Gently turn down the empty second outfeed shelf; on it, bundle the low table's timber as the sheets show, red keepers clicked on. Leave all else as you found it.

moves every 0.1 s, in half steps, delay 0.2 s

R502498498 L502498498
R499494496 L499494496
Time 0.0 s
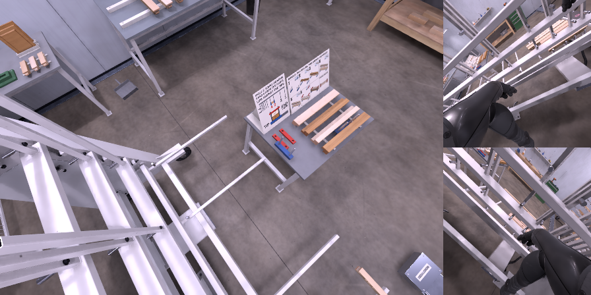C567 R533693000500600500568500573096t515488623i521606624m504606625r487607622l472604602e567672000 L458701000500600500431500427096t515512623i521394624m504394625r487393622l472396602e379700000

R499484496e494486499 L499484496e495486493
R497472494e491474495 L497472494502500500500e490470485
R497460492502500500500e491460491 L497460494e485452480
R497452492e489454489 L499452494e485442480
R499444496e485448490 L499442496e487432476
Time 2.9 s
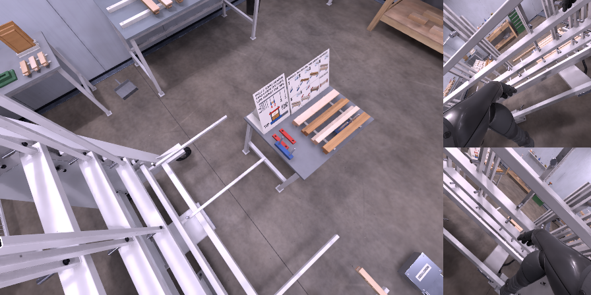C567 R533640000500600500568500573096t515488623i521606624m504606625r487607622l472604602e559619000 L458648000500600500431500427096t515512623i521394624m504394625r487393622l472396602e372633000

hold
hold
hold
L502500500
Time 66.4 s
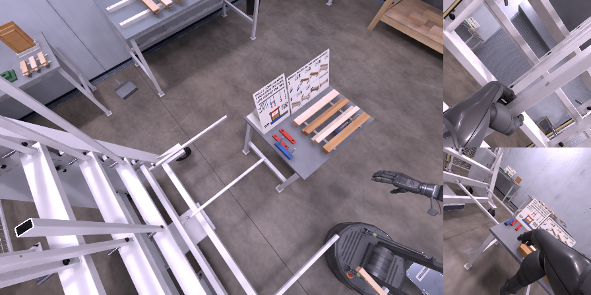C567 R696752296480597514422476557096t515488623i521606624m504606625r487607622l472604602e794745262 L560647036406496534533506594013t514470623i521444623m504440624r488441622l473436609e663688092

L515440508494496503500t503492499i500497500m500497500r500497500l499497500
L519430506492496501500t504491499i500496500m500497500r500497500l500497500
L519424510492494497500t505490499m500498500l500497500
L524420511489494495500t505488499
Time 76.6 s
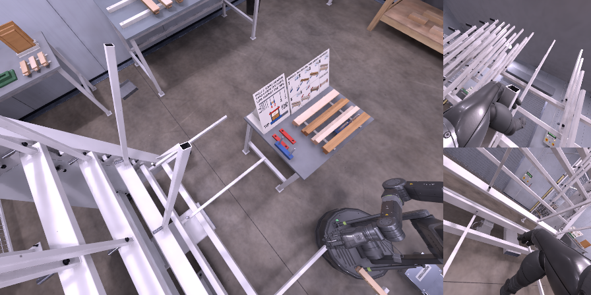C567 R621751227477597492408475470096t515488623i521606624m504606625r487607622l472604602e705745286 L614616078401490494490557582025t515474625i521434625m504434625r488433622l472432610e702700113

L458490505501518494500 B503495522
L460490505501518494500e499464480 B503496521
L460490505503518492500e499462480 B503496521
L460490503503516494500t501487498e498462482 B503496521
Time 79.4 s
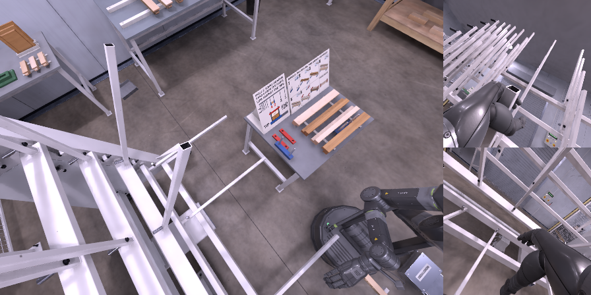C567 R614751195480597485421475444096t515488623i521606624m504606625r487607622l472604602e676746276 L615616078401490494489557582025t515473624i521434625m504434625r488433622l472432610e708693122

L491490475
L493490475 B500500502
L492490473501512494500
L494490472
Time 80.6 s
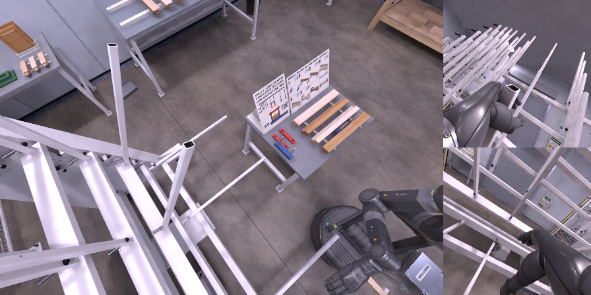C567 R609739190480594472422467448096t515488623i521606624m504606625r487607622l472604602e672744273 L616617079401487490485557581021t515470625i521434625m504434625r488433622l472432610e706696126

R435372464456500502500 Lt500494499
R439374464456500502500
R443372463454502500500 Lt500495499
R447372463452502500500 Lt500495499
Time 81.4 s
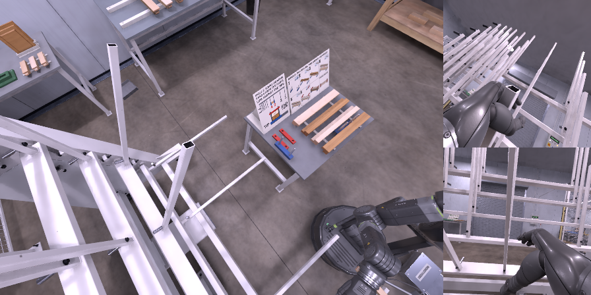C567 R586687177478559423422442478096t515488623i521606624m504606625r487607622l472604602e653734254 L616617079401488491486556581024t515472624i521434625m504434625r488433622l472432610e707695126

R467380478462502501500t500502501i500497501m500496500l500499501e460454473
R475376477462502501500t500504500i500492500m500492500r500495500l500497502e462452469 L483496480
R484376482460502501500i500492499m500490499r500495500l500495503e468454470
R492376485460502501500t500505499i500491499m500494500r500493500l501492504e472454471
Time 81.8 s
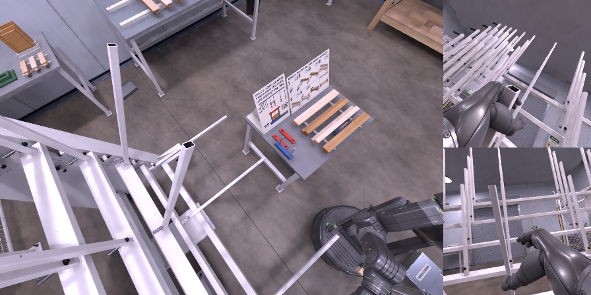C567 R579661173476535409422437496091t515495625i521601626m504602626r488601622l472601604e646725246 L616617079401488492486557581026t515474625i521434625m504434625r488433622l472432610e707695126

R496378488458502500500t500509500i500497500m500495500r500490500l501491504e476454471
R496382486460502499500t500511500i500494500m500495500r500493500l500491503e476454473 Lt500491499
R494402487466502500500t500505500i500495500m500495500r500495500l500495501e478458483
R494424489474500501500t500504500m500495500r500495500l500497500e484466486
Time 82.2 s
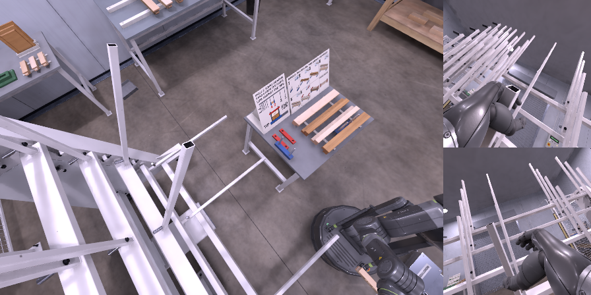C567 R578636171475508403423438515074t515503625i521591625m504593625r488591622l473591608e640716241 L616617079401488492486557581026t515474625i521434625m504434625r488433622l472432610e707695125

R495458491484500500500i500497500m500495500e494480489
R495480491t500504500i500497500m500499500e501492490 Lt501491499
R493496491t500513499i500492500m500497500
Rt500501500i500498500m500499500 Lt501490499
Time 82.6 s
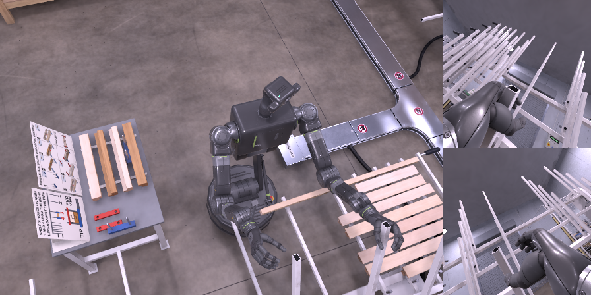C562 R573840325584492447453441434062t515509625i521585625m504586625r488585622l473587609e528927400 L672836333478488403418557512025t515474625i521434625m504434625r488433622l472432610e655914433

R506502493t500497500i500502500m500498500
hold
hold
hold
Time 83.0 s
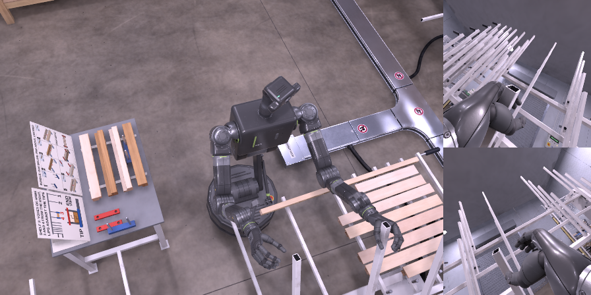C562 R573840325584492447453441434058t515511625i521583625m504585625r488585622l473587609e528927400 L672836333478488403418557512024t515473624i521434625m504434625r488433622l472432610e655914433

hold
R508504489
R512506488 Lt500492499
R512506488
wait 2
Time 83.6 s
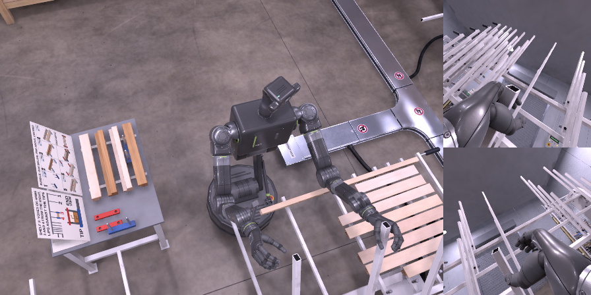C562 R574840324584492447453441434060t515510624i521584625m504584625r488585622l473587609e528927400 L672836333478488403418557512024t515473624i521434625m504434625r488433622l472432610e655914433

R507502492
hold
R509500491
R520492477502502499500e502484490
R537484461504506498500e503466483
R551482449504506500500e506456480
R558484450503504501500e511454481 Lt500493499
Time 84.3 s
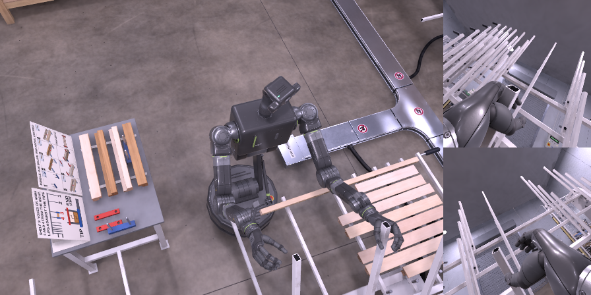C562 R575840323584492446453441434060t515510624i521584625m504584625r488585622l473587609e529926400 L672836333478488403418557512024t515472624i521434625m504434625r488433622l472432610e655914433

R562492453503502501500e510458484
R562496458e518462487
R562498453e532464492
R562500453t500502500i500498500m500498500r500498500l500497500e545466497
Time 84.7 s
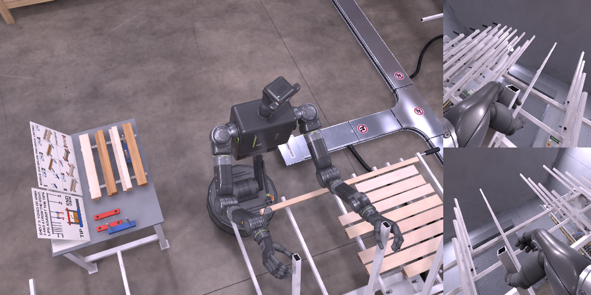C562 R585836314582493444451443435062t515508624i521584625m504584625r488585622l473587609e531915395 L672836333478488403418557512024t515473624i521434625m504434625r488433622l472432610e655914433

R556498458t500505500i500495500m500495500r500495500l500495500e544468499
R544500466t500506500i500497500m500499500r500494500l500495500e533474500
R527500476t500511500i500496500m500499500r500496500
R514502482t500512500i500497500
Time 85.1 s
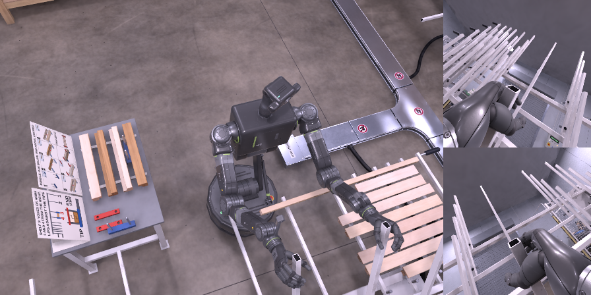C562 R594836307583493444451443435058t516510624i521582625m504582625r488583622l473583609e538910394 L672836333478488403418557512024t515473624i521434625m504434625r488433622l472432610e655914433

Rt500507500i500499500
Rt500503500 Lt500494500
Ri500501500m500501500
hold
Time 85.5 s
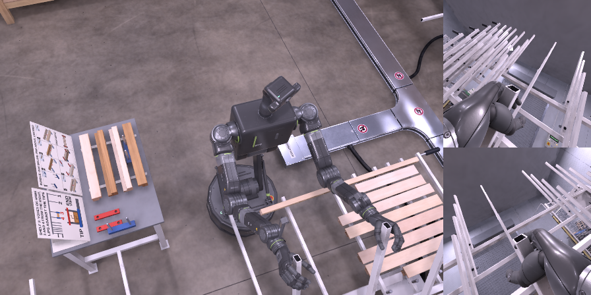C562 R597835306582493443450443435050t516515624i521579625m504581625r488579622l473581609e540909395 L672835333477488403418557512024t515472625i521434625m504434625r488433622l472432610e656913433

hold
Lt500494499
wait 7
Lt500495499
hold
hold
Rt499502500i500501500 Lt501496500
hold
hold
hold
Rt500503500
hold
Lt500494499
hold
hold
Lt500494500
hold
hold
hold
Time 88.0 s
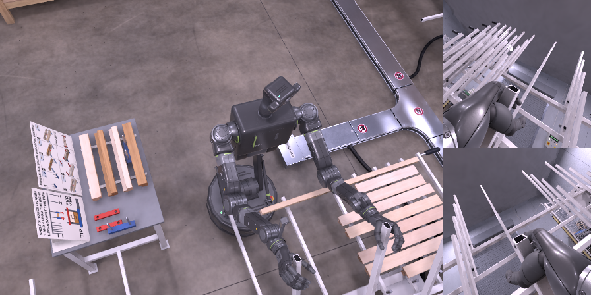C562 R597835306582493443450443435052t516514624i521580625m504582625r488579622l473581609e540909395 L672835333477488403419557512025t515474625i521434625m504434625r488433622l472432610e656913433

hold
hold
Lt500493499
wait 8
Lt499495499
hold
hold
Lt500495500
hold
hold
hold
Lt501494499
Lt501493499
hold
Lt501494500
hold
hold
hold
hold
hold
hold
Lt501493499
hold
hold
hold
hold
hold
R506508495 L511502490504506500500t500495499
R504512505498498501500 L509508500504508498500
R501518515496496502500 L504512514503512496500
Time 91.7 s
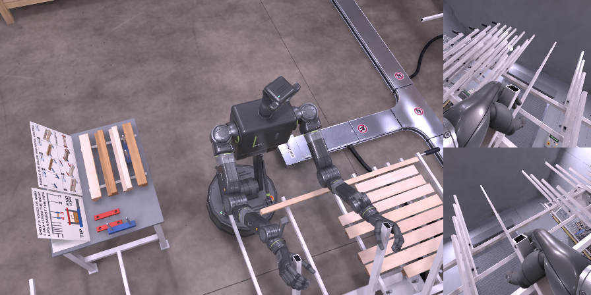C562 R597835306582493443450443435052t516514624i521580625m504582625r488579622l473581609e540909395 L672835333477488403418557512024t515472624i521434625m504434625r488433622l472432610e656913433

R498522525496494502500 L501516522503514496500
R496526529497494504500 L499518527504514494500
R497528530495494504500 L501518530504514494500
R495528531495492504500 L502516532504516494500
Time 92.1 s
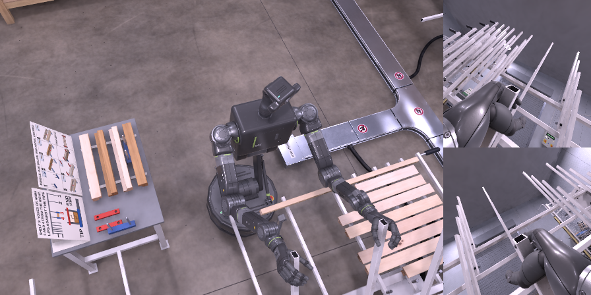C562 R595838311583491445451441435052t516514624i521580625m504582625r488579622l473581609e537916396 L670839338473488405420558516025t515474624i521434625m504434625r488433622l472432610e660920438

R495528531495492503500 L503516534504518494500
R492532539495492503500 L502520541503518492500t500491500
R488538545495490503500 L500524551501518493500
R486546555494488505500 L498534561500518491500t500489499
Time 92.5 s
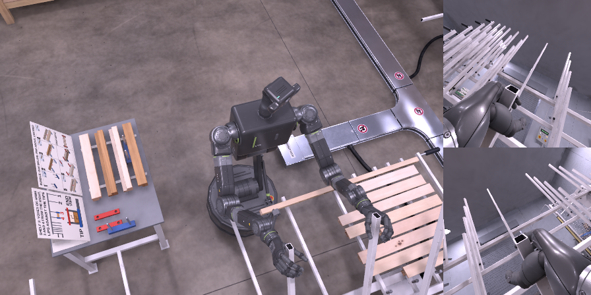C562 R593843318585491448454439436053t516514624i521580625m504582625r488579622l473581609e533922398 L666843345467489406423561519027t515476624i521434625m504434625r488433622l472432610e664926443

R484550560492488506500e426550526 L497542563499518489500t501487499e569528576
R484554560490488507500e423548529 L497546563501518488500t501486498e570526584
R485554558490486507500e420542533 L498550563501518488500t501486498e569520587
R487558557490486507500e420538537 L499550560500520487500t500485498
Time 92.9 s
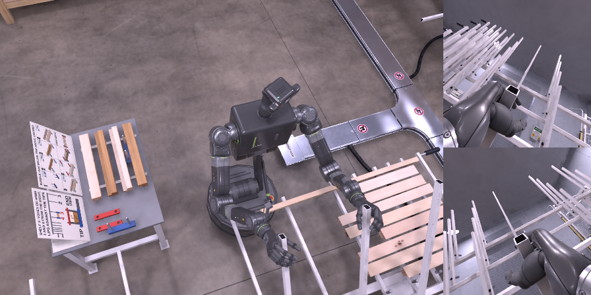C562 R590852330587489453458435437054t516513624i521580625m504582625r488579622l473581609e525933404 L662852356461487409427565522029t515477625i521434625m504434625r488433622l472432610e668936453

R486560555491486509500 L498550556499520485500t499485498
R489562552492484511500 L501550555501522484500
R490564549493484512500 L503552554503522483500
R490566549493484512500 L505552553503524483500t499485499
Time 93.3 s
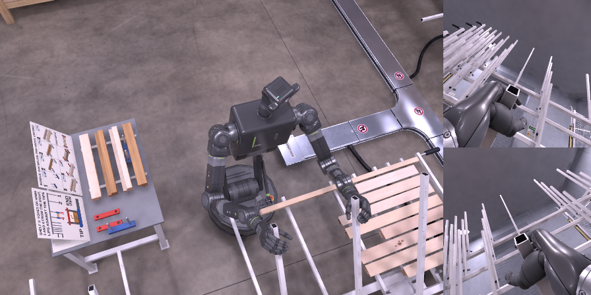C562 R586863344590488458463429440055t516512624i521580625m504582625r488579622l473581609e515944413 L656864369456487411433570523027t517475624i521434625m504434625r488433622l472432610e670947467

R490568549491482513500 L503554554502524481500
R492566548491482513500 L503552554502524481500t498485499
R492562548491482513500 L502548552504524480500t498484498
R492552539494484511500 L507538543503524483500
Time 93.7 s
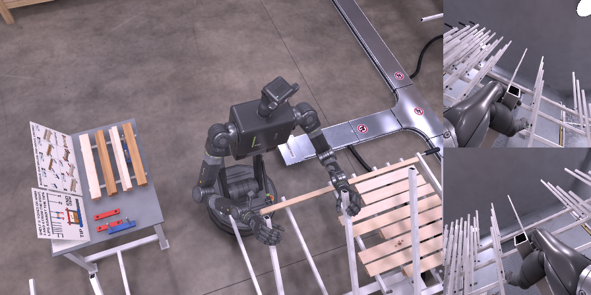C562 R583877356593491465471424442054t516512624i521580625m504582625r488579622l473581609e503951424 L652877381449489414439575526029t517477625i521434625m504434625r488433622l472432610e672954484

R495536527495486509500 L510524531504520485500t499483498
R497516512497490508500 L513506514505518487500t499483498
R500502500 L514492502
hold
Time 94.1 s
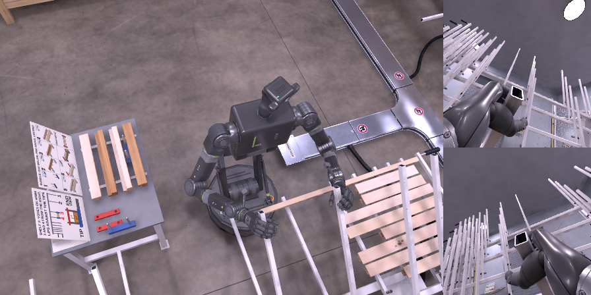C562 R580889366596493472478420445054t516512624i521580625m504582625r488579622l473581609e492954435 L649889391443492418447580529029t517478625i521434625m504434625r488433622l472432610e674956500

R503492492
R503492492
Lt499482497
hold
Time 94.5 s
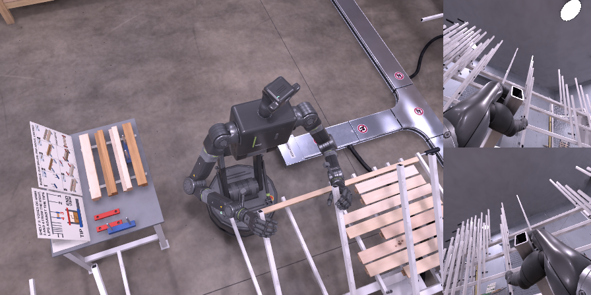C562 R580890366596493472478419445054t516513624i521580625m504582625r488579622l473581609e492954435 L648890392442492419448580529029t517478625i521434625m504434625r488433622l472432610e675955501

hold
Lt499483498
L520480495506510493500
Lt499484498
hold
R501494493501492506500 L520482495
R499502498499492507500 L518490500506512490500
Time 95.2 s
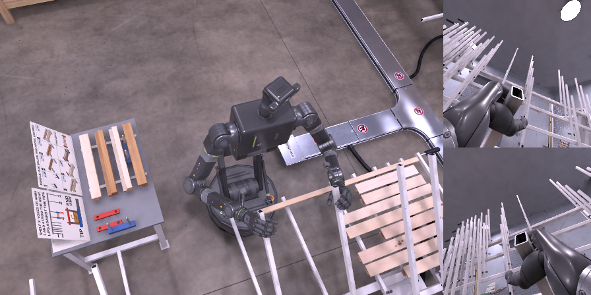C562 R580890366596493472478419445054t516512624i521580625m504582625r488579622l473581609e492954435 L648890392442492419448580529028t517477625i521434625m504434625r488433622l472432610e675955501

R497512504498490510500 L514502507506512489500
R495522509498490510500 L512514512505514487500
R494528511496490511500 L511522515505516487500
R494532511496488511500 L510526517507516486500
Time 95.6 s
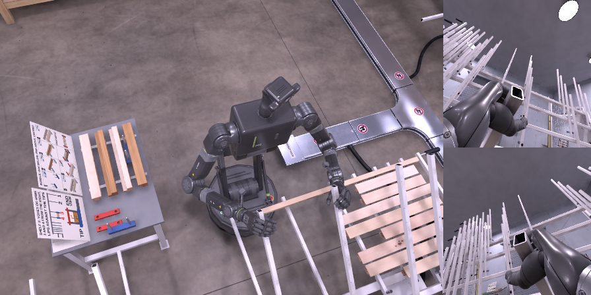C562 R579892368596494473480418446054t516513624i521580625m504582625r488579622l473581609e490954436 L648892393441493419450581529028t517476625i521434625m504434625r488433622l472432610e675955503

R494532511495488513500 L510528517507516486500t499484497
R494534510497488512500 L510526517506516484500
R494532510497486512500t499505500 L512526516506516484500
R494532510497486512500t499507500i500499500m500499500 L512526516506516484500
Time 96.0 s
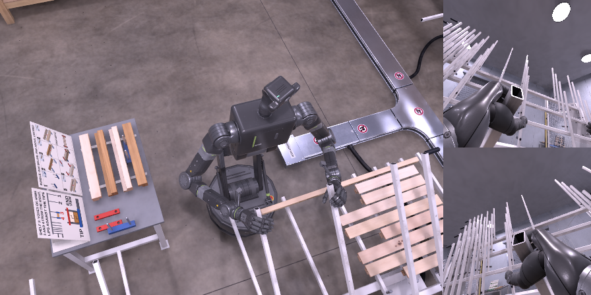C562 R577901373597497475484415449054t516513624i521580625m504582625r488579622l473581609e485955444 L645901399439495421455584530024t518473624i521434625m504434625r488433622l472432610e675955512

R493530512495486513500t499508500i500498500 L514526516507518486500t498487498
R493528514495486513500 L512526516507518486500
R494528516495486513500t500506500i500499500 L512524516507518486500t498488499
R494528516495486513500t500502500i500502500m500501500 L512524516506518484500t498488499
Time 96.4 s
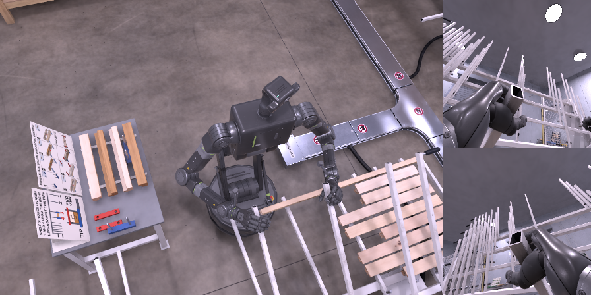C562 R575909377598499478488414451051t515514624i521579625m504582625r488579622l473581609e481955448 L644909403436497423460586530024t518472624i521434625m504434625r488433622l472432610e675955517

R495532518495486513500i500502500 L511526519506518484500
R496536520495488513500e463476506 L510532522505516482500
R498548523493490514500 L507540525507516481500
R498560528492490515500 L509552529506518480500e543458526
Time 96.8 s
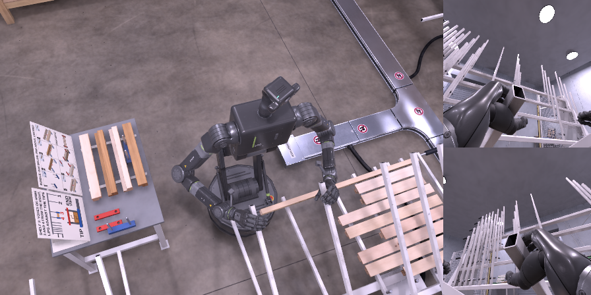C562 R573918381599502483494411454055t515512624i521580625m504582625r488579622l473581609e476952451 L642918407434500425465589531026t518475625i521434625m504434625r488433622l472432610e675953523

R497568530490490516500 L509558529505518478500t499485497
R497572530489490514500t500509501i500499500 L506560528505518478500
R494572529489492514500m500499500 L505560529505516478500t498480496
R494570529489492514500 L505560529505514478500t498478496
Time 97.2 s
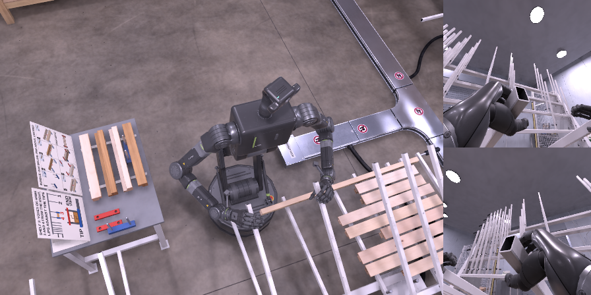C562 R571933387599508488503408460058t515508623i521580625m504582625r488579622l473581609e473951456 L640933414431505428475592531031t519479626i521434625m504434625r488433622l472432610e674952529

R494568529490492516500t501509501i500501500m500500499 L504558527502512477500t498476496
R493568528490492516500i500501500m500501500 L508560527502512477500
R494566525488492517500m500501500 L510560526503512479500
R493568523488492517500 L511560524503510479500t499477496
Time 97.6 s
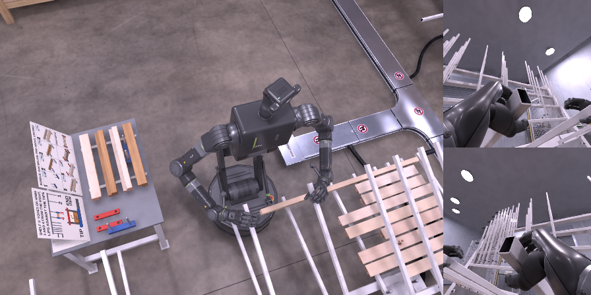C562 R569950393599514490510406467058t514508624i521580625m504582625r488579622l473581609e472952461 L638951420428512431486594531031t518479625i521434625m504434625r488433622l472432610e674951532

R493568519488492517500 L508560523502510477500
R491572518488494517500t501511501i500499500m500499500 L508564521502508477500
R493572519488494517500 L505562520502508477500t500476496
R495568518489496514500 L503556516501508478500
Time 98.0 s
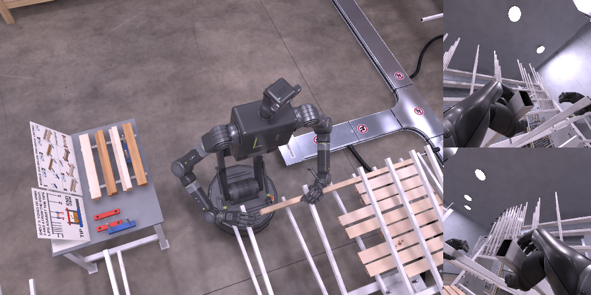C562 R567968397598520492518405475060t514507624i521580625m504583625r488579622l473581609e474953462 L637970425428519434497595530031t516480625i521434625m504434625r488433622l472432610e672953531

R494562516489496514500t503514500 L504554514501506479500
R492560515490498511500t503515500i500499500 L506552513500504482500t502472495
R493556512490498511500t503516500 L508546512499504483500t503472495
R493556514491498513500t503516500i500498500m500499500 L510544511497504484500
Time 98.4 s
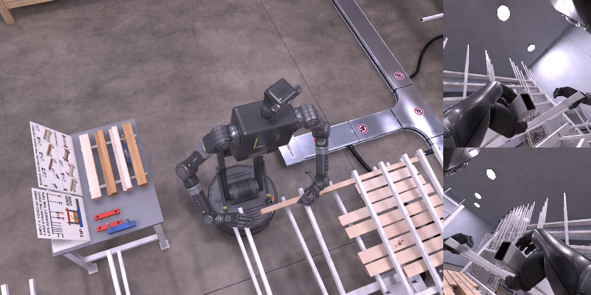C562 R566987400597524492523404484059t513507623i521579625m504582625r488579622l473581609e481958460 L636989428428525435508596528032t514480625i521434625m504434625r488433622l472432610e668957526

R495552513491498513500t503517500i500498500 L510540511498502486500t503474495
R496540511t503517500i500498500m500499500 L511530510500500487500
R495530509496500511500t504518500i500498500m500499500 L511520510503500488500t503474494
R495526509496500511500t504519500i500498500m500499500 L513516509503500488500
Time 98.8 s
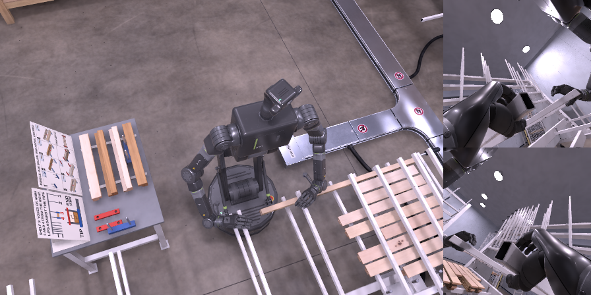C562 R566999402596526492525404490056t512508623i521577625m504581625r488579622l473581609e489961456 L636999429429525435513596523029t513478625i521434625m504434625r488433622l472432610e664961518

R495528509494500511500t504520499i500498499m500498499 L513514509503502488500t504475495
R497524508t504520499i500498500 L512512507501500488500
R496522506497502512500t504520499i500498500 L512510507501500488500t505477495
R496518506t504520498i500498499m500499500 L511506506
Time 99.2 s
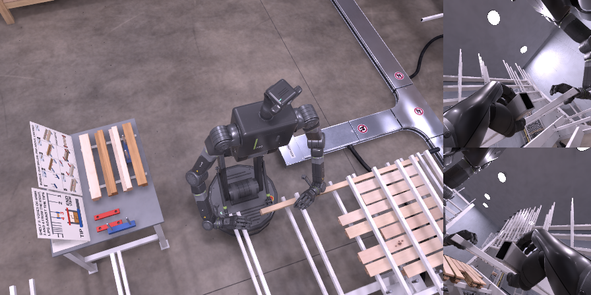C562 R566999402596526491526404494050t512512623i521575625m504579625r488579622l473581609e493962454 L636999429429526435516596522027t513476624i521434625m504434625r488433622l472432610e662962513

R494516507498502510500t504520498i500498499 L511504506504500489500
R494514507t504520498i500498500m500499500 L512504507
R494514507498500510500t504520498i500498500m500499500 L512504507504500489500
R494514507498500510500t505520498i500498500m500499500 L513506505504500489500
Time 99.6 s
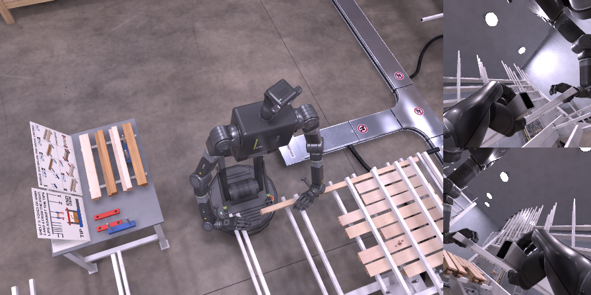C562 R566999402596527490527404496044t512517623i521572624m504578624r488579622l473581609e498963451 L636999429429526434518596520026t514475624i521434625m504434625r488433622l472432610e660964506

R494512507t505520497i500498500m500499500 L513504505504498489500
R494512507500502509500t504517497i500498500m500499500 L511506506505498491500t503481496
R496512506t504523494i500490498m500492499r500499500l500499500 L511504504t503485497
Rt503521494i500488497m500489499r500493500l500493500 L508502503t502489497
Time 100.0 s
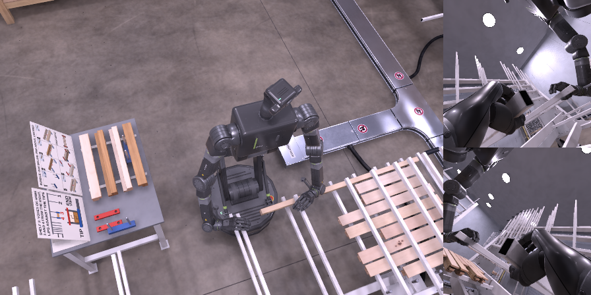C562 R565999402596527490527404498031t514528622i521570624m504577624r488579622l473581609e503964447 L636999429430528434520596519019t516467623i521434625m504434625r488433622l472432610e659964501

Rt503519494i500489497m500489499r500489500l500489500 Lt501491498l501501499
Rt503518494i500492498m500492499r500488500l500489500 Lt500494498
Rt503518494m500494499r500492500l500492500 Lt499496499
R499498503r500494500l500494500 Lt498498499l500503500
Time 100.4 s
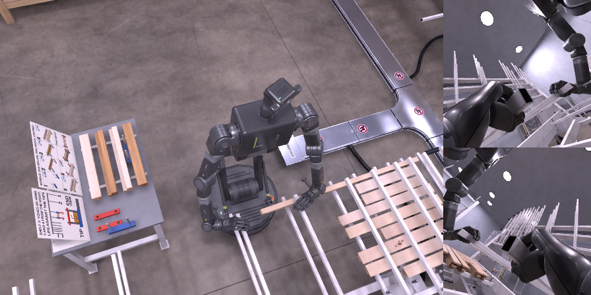C562 R565999402595529489529404498009t515537620i521557621m504565623r488570622l472572609e504964446 L637999430431530434522596520015t518463623i521434625m504434625r488433622l473429609e659964501

Rt503512497i500502502m500499501l500498500 Lt498500499
Rt502504500i500506503m500503502 Lt497501500
Rt501499501i500509503m500504502 Lt497502500r500499500
Rt501496501i500510502m500507501r500504500l500502500 Lt497509500i500494500m500494500r500494500l499497500
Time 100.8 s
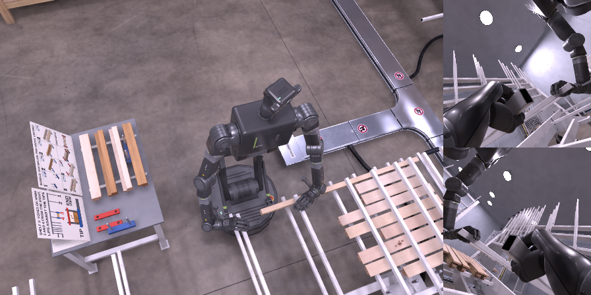C562 R565999402595529489529404498009t514535622i521557623m504562624r488563622l472568609e504964446 L637999430431530434522595520017t516466623i521434625m504434625r488433622l473430609e660964502

Rt501487502i500516502m500513501r500511501l500509501 Lt497517500i500489500m500488500r500489500l499492500
Rt501480502i500520502m500518501r500516500l499517500 Lt499522501i500484500m500485500r500488500l498484500
Rt500480501i500517501m500515501r500512500l501513500 Lt501517501i500488500m500488500r500488500l501489500
Rt500488500m500508500r500511499l501508499 Lt502509501r500492500
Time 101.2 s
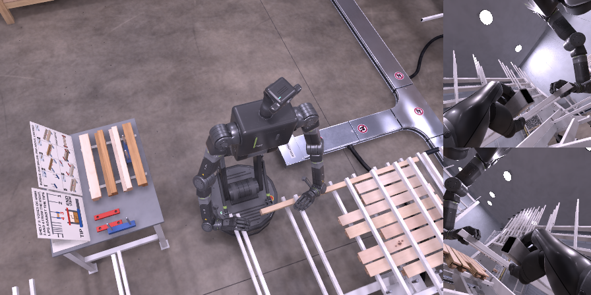C562 R565999403595530489530405497040t515521624i521575626m504576625r488573622l472578610e503964447 L637999430431531434523595521044t513482624i521423626m504423625r488423622l472421610e660963502

Ri500503499r500507500l500504499 Lt502503500l501497500
hold
R498500501r500502500
R487494501 L508494507
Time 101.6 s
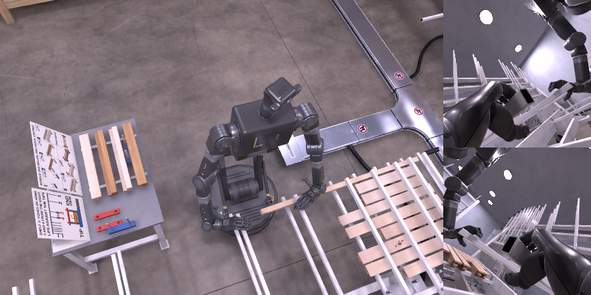C562 R565999403595531489530405497060t515509624i521584626m504584625r488584622l473586609e503964447 L637999430431531434523595521060t515490624i521416625m504416625r488416622l473414609e660964502

R475488503 L517488518
R455480503 L532478531
R442474508 L542472542
R430468506 L551468547
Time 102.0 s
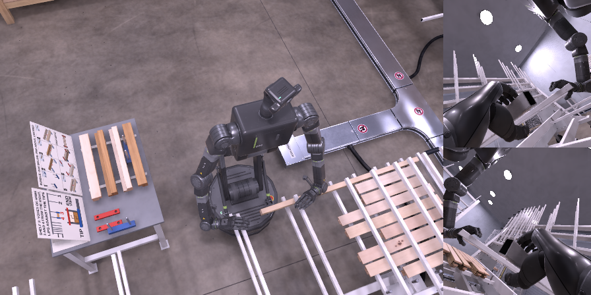C562 R561999403595531489531405497060t515509624i521584625m504584625r488585622l472587609e498963449 L640999433431531434523595521060t515491624i521416625m504416625r488415622l473413609e662963507

R430468502 L553470546
R434470491501514502500 L553472537503484501500
R443474487501532502500 L549474528504466500500
R446476483501546502500e454488581 L548476522504452498500e485482600
